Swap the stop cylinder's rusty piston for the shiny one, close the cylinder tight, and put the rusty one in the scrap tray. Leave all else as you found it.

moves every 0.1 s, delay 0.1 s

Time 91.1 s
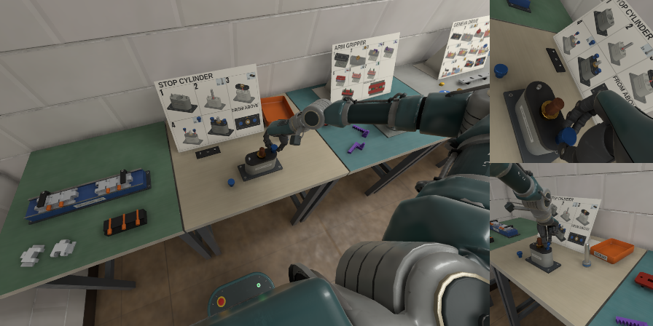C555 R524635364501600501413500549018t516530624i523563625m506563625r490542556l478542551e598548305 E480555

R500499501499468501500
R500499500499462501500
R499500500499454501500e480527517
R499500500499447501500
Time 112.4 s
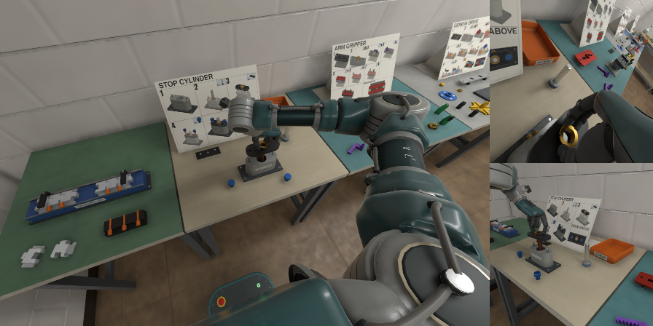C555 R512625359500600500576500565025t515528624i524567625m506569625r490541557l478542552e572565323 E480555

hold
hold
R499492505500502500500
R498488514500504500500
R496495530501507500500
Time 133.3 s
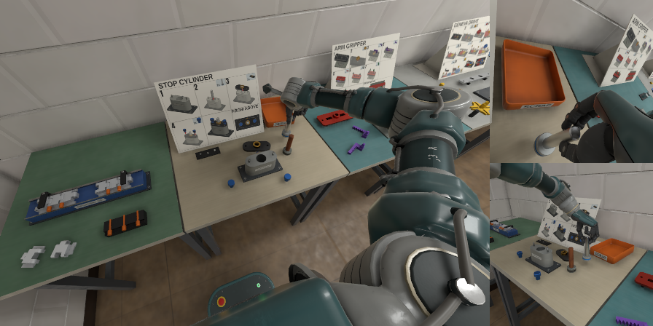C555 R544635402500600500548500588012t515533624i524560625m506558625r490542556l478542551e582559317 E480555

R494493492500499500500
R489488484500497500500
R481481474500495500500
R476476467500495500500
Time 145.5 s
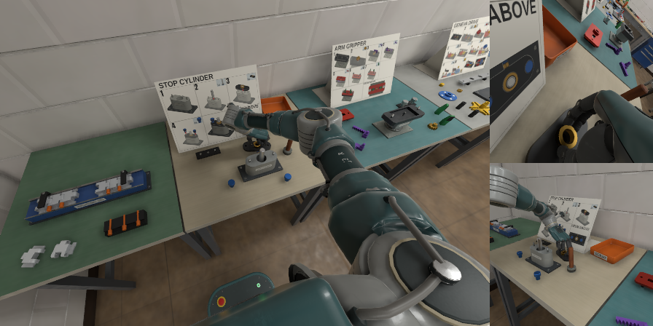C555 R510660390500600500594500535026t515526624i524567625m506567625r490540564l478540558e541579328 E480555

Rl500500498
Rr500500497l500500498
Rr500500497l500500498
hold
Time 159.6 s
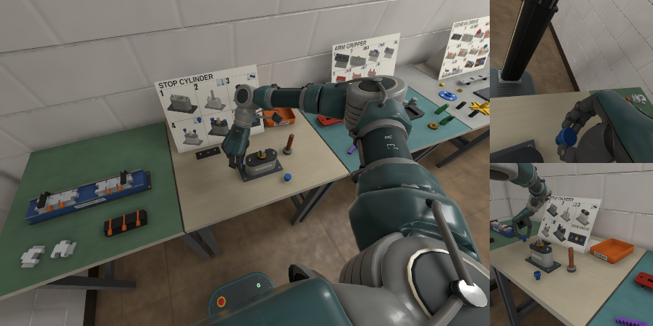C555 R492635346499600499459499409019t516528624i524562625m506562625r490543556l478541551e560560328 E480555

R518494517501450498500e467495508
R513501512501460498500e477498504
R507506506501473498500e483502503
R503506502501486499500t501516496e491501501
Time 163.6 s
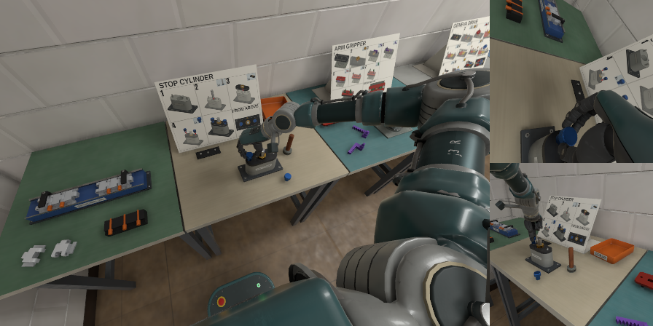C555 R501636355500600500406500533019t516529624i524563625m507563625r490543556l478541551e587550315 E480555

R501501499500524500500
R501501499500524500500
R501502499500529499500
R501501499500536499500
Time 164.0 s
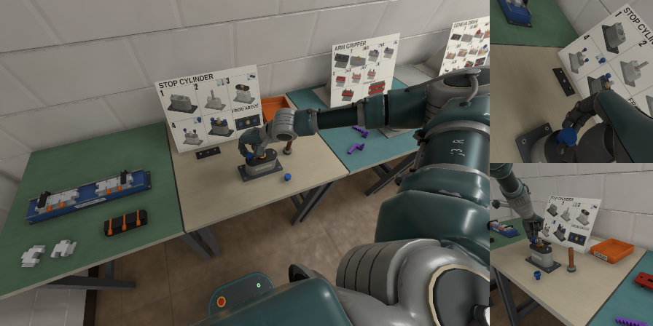C555 R501636355500600500421500561018t517529624i524563625m507563625r490543556l478541551e588549314 E480555

R501501499501542500500t500515495e493516505
R501501499501548500500
R501501499501554500500
R501501499500558500500e463514523
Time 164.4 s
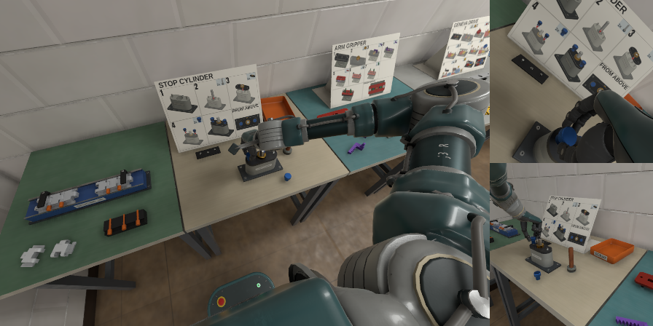C555 R501636355500600500469500595019t517529624i524563625m507563625r490543556l478541551e586555316 E480555

R501501499500559499500
R501501499500558499500e455513522
R501501498500558499500
R501501498500558499500e458516514
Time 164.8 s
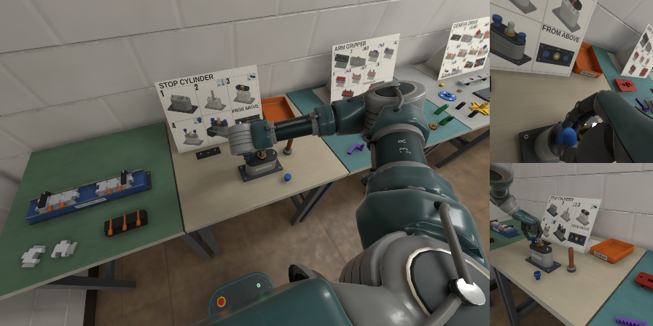C555 R501636355499600500547500589019t516528624i524562625m506562625r490543556l478541551e570561325 E480555

R500501498500558499500
R500501497499558499500e464508509
R500501497499556499500e467493509
R500500497500540499500e477486507
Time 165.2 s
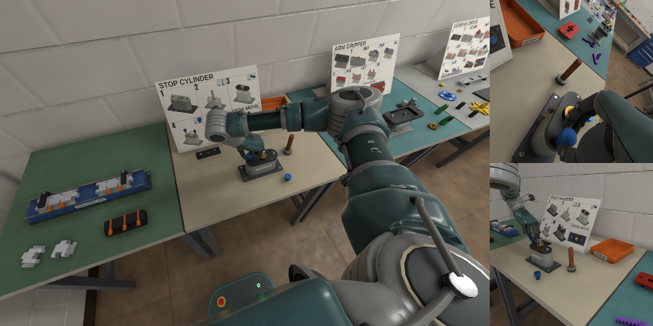C555 R501636355499600500596500528019t516528624i524562625m507562625r490543556l478541551e555566329 E480555

R500500498500519499500
hold
hold
R500499498500497500500t501515496i499494498m499494498
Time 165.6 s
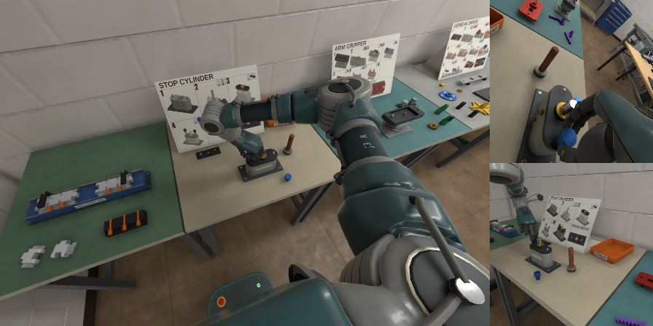C555 R501636355500600500600500503019t516528624i524561625m506562625r490543556l478541551e549563331 E480555

R499498498500493500500t500506499i499497499m500498499
R499496498500487501500t500499500i500501500m500501500
R499495498500480501500
R499495498500466500500t499498500i500501500m500502500
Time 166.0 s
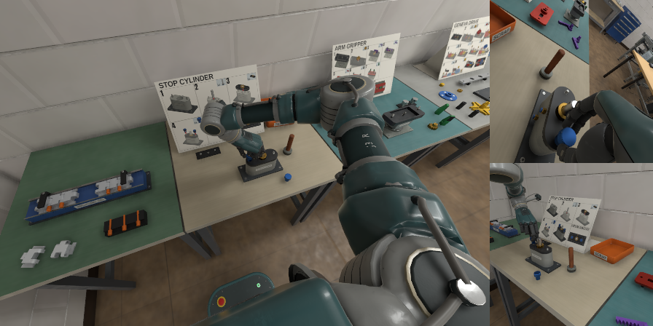C555 R501636355500600500599500515021t516527624i524563625m506563625r490543556l478541551e550562330 E480555

R499497499500452500500t499498500i500502500m500502500e520483497
R499498499500444500500t500496500i500505500m500505500
R499499499500442500500t500496500i500507500m500507500r500499502l501498503
R500499499500443501500t500498500i500505500m500508500r500498506l501498505e541485486
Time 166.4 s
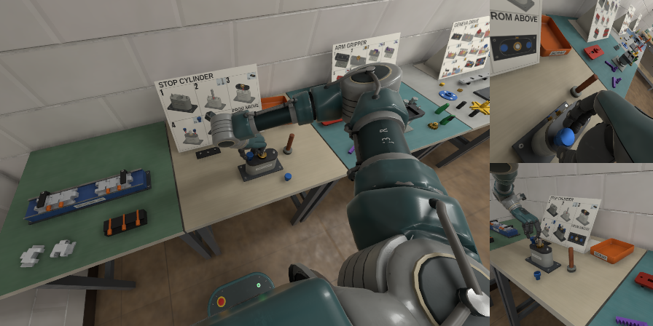C555 R501634355500600500575500566026t516525624i524566625m506565625r490543556l478541551e558556329 E480555

R500499500500443501500m500504500r500499505l500499504
R499499499500443501500t499500500m500501500r501497504l500500502
R499500499500442501500r500498504l500500502e544492475
R500499499500443501500
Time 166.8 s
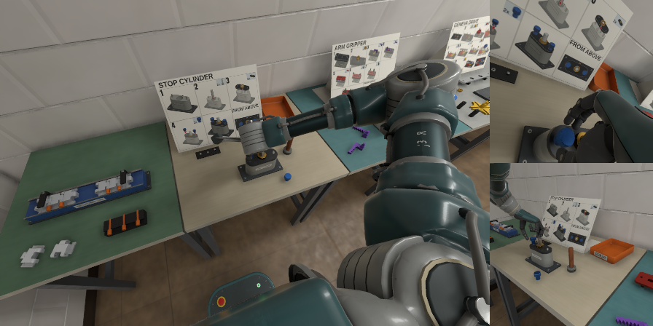C555 R501634355501600499505501600034t516522624i524571625m506572625r490541561l478540555e574551323 E480555

R500499499500446501500r500500502e528486480
R500499500500457501500r500501501l500500502
R499498501500469501500r500501501
R498499500500476501500r500501501e498482500
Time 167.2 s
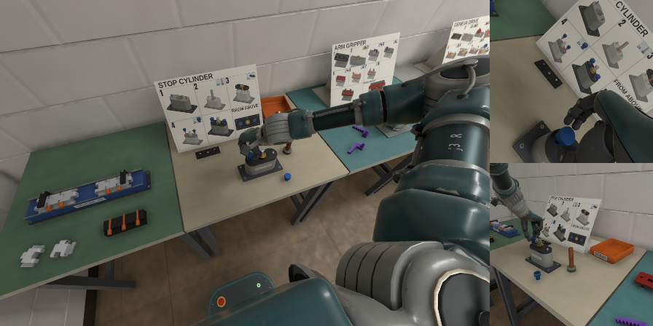C555 R500634355501600500433501574034t515522624i524571625m506571625r490540565l478539558e585546316 E480555

R499500498500477501500r500500501l501500501
R499499498500477501500r500500501e485473506
R500499500500480500500e488482505
R500499501501483500500l500500501
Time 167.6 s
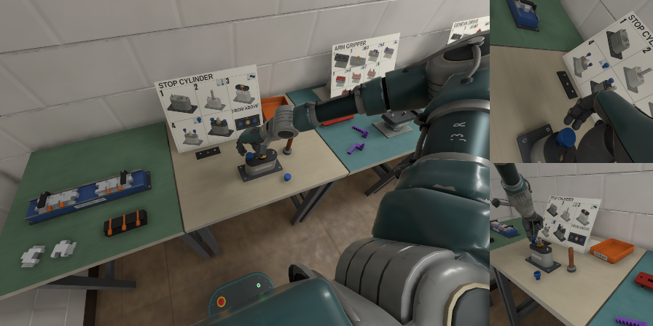C555 R500635355500600500413500549034t515522624i524571625m506571625r490540566l479539559e582538317 E480555

R499500499500483500500
R499499497500483500500e514526495
R499500496499483500500
R500499497500483500500e510529496
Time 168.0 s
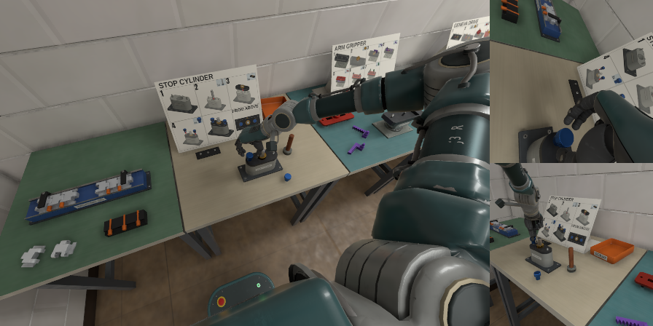C555 R501635355500600500404500528034t515522624i524571625m506571625r490540566l478539560e583540317 E480555

R499499498500482500500
R499500499500473500500
R499499499500461500500
R499499498500451501500e481531512
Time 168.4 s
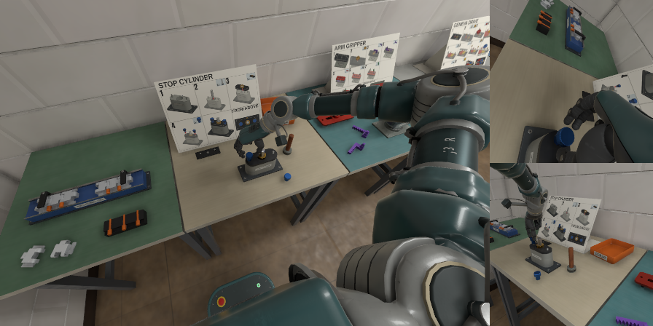C555 R500634355501600500400501496034t515522624i524571625m506571625r490540566l478539560e585550317 E480555

R499499498500445501500
R499500498499443500500
R498499499500442500500e450506525
R498499498500442500500
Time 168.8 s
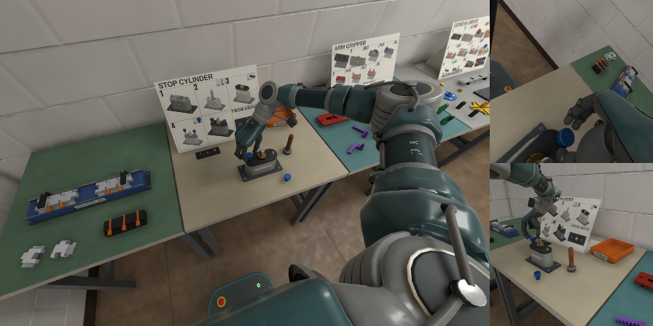C555 R500634355500600500423500436034t515522624i524571625m506571625r490540566l478539560e574560323 E480555

R499499498500442500500
R500499498500442499500e451496515
R500499499501442499500
R500498500502442499500e463488508
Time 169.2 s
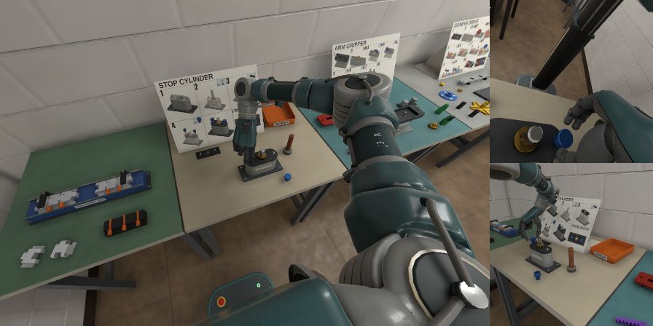C555 R500634354499600499503499400034t515522624i524571625m506571625r490540566l478539560e555560329 E480555

R500499500501442499500
R501501500501449499500
R501505500501463499500e486495502
R501504500502478499500
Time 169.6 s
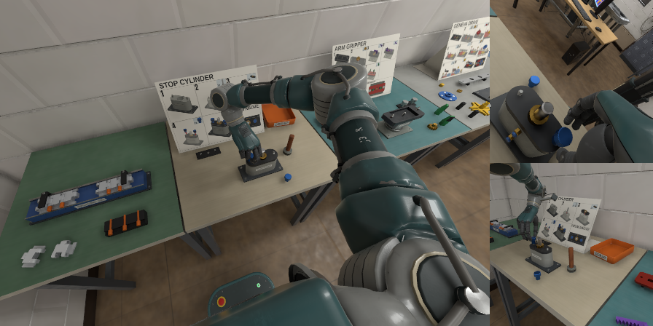C555 R501635354499600499565500424034t515522624i524571625m506571625r490540566l478539560e545557332 E480555

R500502500
hold
hold
R500499499500500500500
hold
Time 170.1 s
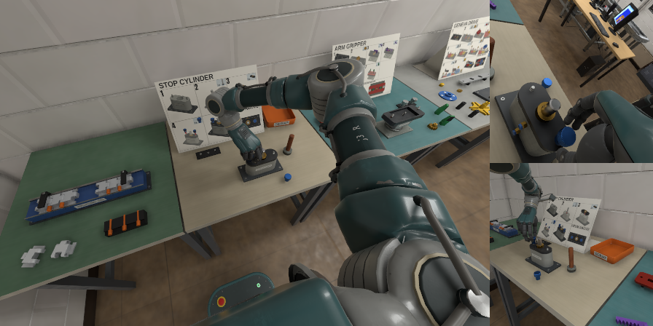C555 R501636355500600500578500438034t515522624i524571625m506571625r490540566l478539560e543556332 E480555

hold
Rt500502500i500497500m500498500
Rt500504500i500495500m500495500
Rt500504500i500495500
Rt500504500i500495500m500495500
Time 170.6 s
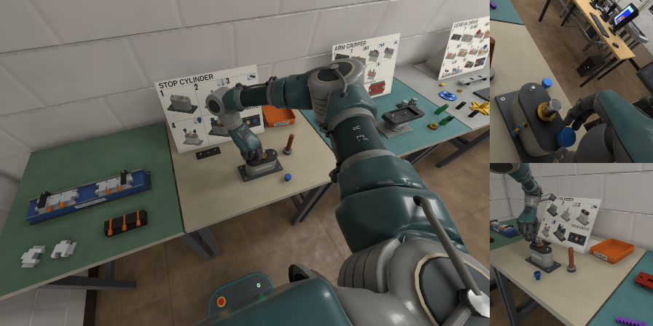C555 R501636355500600500578500438032t515523624i524569625m506570625r490540566l478539560e543555332 E480555

Rt500504500i500495500m500495500
Ri500495500m500495500
R499500498500504500500t500499500i500499500m500495500
R499500499500522500500t500503499i499498499m500499499
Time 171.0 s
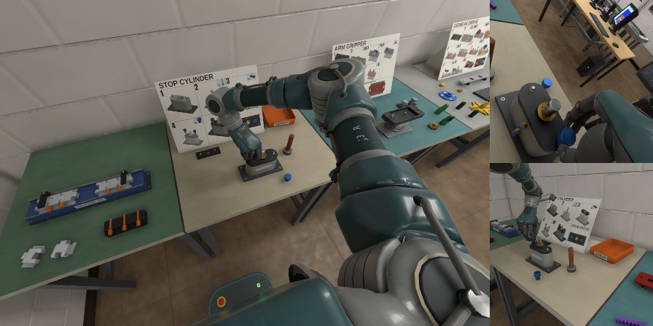C555 R501636355500600500578500438021t515527624i524563626m506564625r490540566l478539560e543555332 E480555

R499500499500542500500t501510497i499495498m500497498r500501498l501500498
R500500499500554500500t502517496i498491497m500494497r500500497e518509497
R500500499500557500500t502516495i498490497m500493497l501500497
R500499499500557499500t503516496r500500497
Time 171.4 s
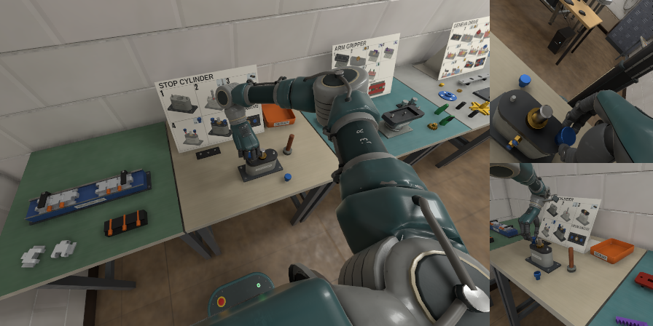C555 R501636355500600500549500413020t514529624i524563625m506563625r490540565l479539559e547559331 E480555

R500500498500557500500m499493497r500500497l500500498e539504490
R500500498501557500500r500500497l500500498
R500500498501557500500r500500497l500500498e548497483
R500500498500557500500
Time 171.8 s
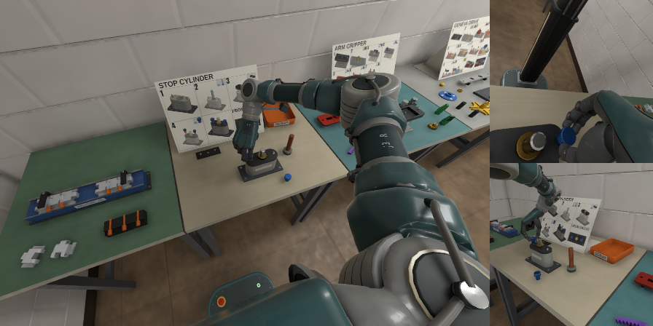C555 R501636355500600500462500407018t514529624i524563625m506563625r490540561l479540556e561560328 E480555

R500500499500557500500r500501497l500501498e545493478
R500500499501557500500
R500500499501555500500
R500500498501546500500r500501498l500501498e525487484
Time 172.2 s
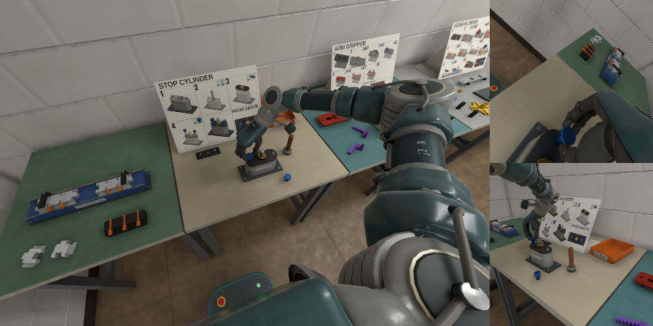C555 R500637355501600499407501462018t514530624i524563625m506562624r490541558l479540553e579558320 E480555

R500500498501536500500
R500500499501531500500
R500500499501529500500t502510497i499492498m500496499r499501499l500501499e500476499
R500500498501527500500t502511497e500480499
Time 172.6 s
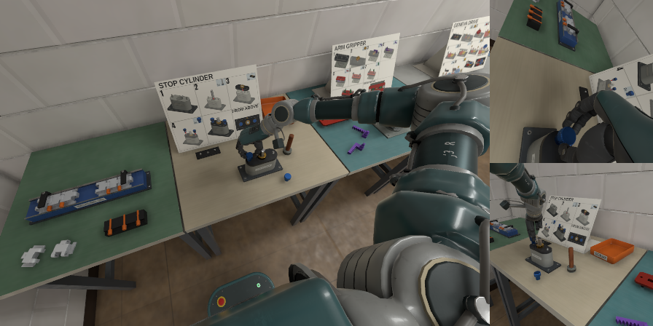C555 R501636355500600499402500518018t515530624i524563625m506562624r490541556l478541551e587551315 E480555

R500500498500525499500t502513496i499491497m500495498r499502499e502495498
R500501498500524500500t502511498i499492498m500496499e507513495
R500500498500524500500t502512497r500501500e509520494
R500500498500527499500
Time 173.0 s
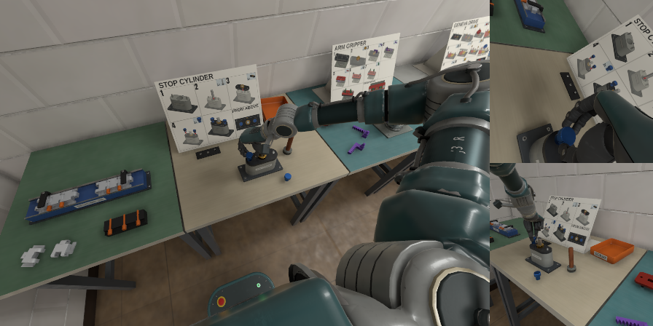C555 R501636355500600499414500551018t515529624i524563625m506562625r490543555l478542551e588548314 E480555

R500501498500533499500t503513496i498491497m500495498
R499500499501538499500t503514496i498490497m500493497
R499500499501544500500t503515495
R499500499501551500500
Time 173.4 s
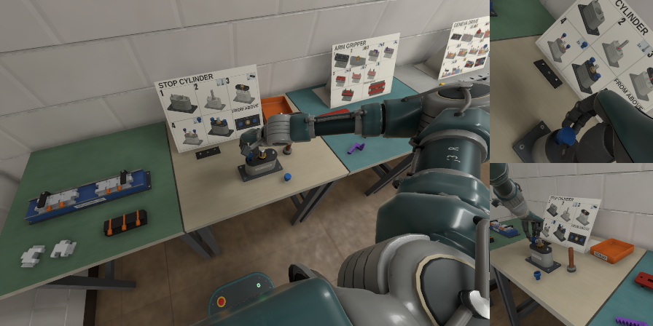C555 R501636355500600499443501582018t515530624i525563626m506562625r490543556l478542551e588555314 E480555

R499500499500556500500
R499500499500558499500e457514525
R499500499500558499500
R499500499500557498500
